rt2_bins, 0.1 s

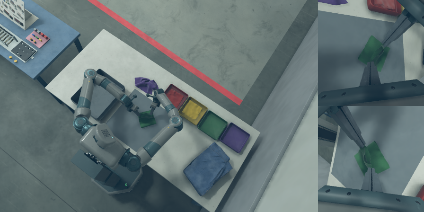R 546 -58 869, -47 -5 -88, 86 18 -47, 2. L 467 27 872, 6 -46 -88, 3 -88 47, 2. Base. Camera -36 -429 2976, 30 16 -94, 58 -81 5

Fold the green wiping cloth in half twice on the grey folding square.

0 129 130 126 125 128 124 255 129 130 126 128 131 132 248 128 128 128
